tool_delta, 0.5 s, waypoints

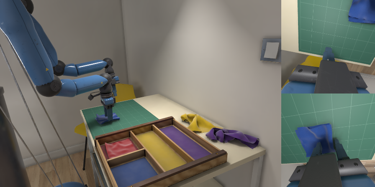R -218 456 1025, -3 100 5, 46 5 -89, 46. L -207 405 1278, 14 98 -11, -91 8 -40, 0. Base. Camera 1286, -2 31 95, 100 7 0

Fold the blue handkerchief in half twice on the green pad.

R500500494500500500500 L500500500500500500500 B500500500
